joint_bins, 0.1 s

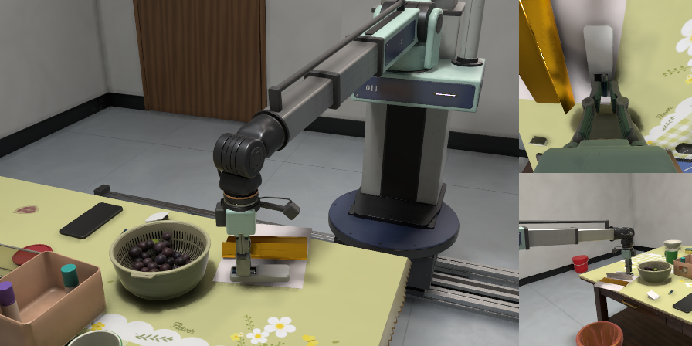R joints 9 83 208 192 0 -83 60, 892 -141 36, 0 0 -100, 93 36 0, 15. Torso joints 405. Camera 1691 247 637, -83 -36 -42, -39 92 -2

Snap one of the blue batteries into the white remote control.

128 128 128 128 128 128 128 38 128
